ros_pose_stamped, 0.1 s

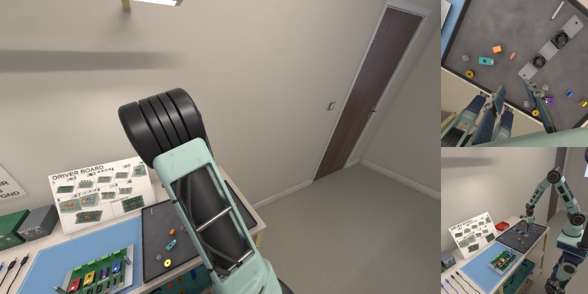R 414 36 95, 0 0 -100, 74 -67 0, 49. Base. Camera 1 95 742, 78 -38 -51, -44 -90 0
pose: {position: {x: 0.4137, y: 0.0364, z: 0.0949}, orientation: {x: -0.915, y: -0.403, z: 0.000, w: 0.001}}
gripper: {position: 0.0485}
base: {forward: 0.0000, left: 0.0000, turn_left: 0.000}

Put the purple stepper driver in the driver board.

pose: {position: {x: 0.4124, y: -0.0179, z: 0.0931}, orientation: {x: -0.938, y: -0.346, z: 0.001, w: 0.000}}
base: {forward: 0.0001, left: 0.0001, turn_left: 0.000}
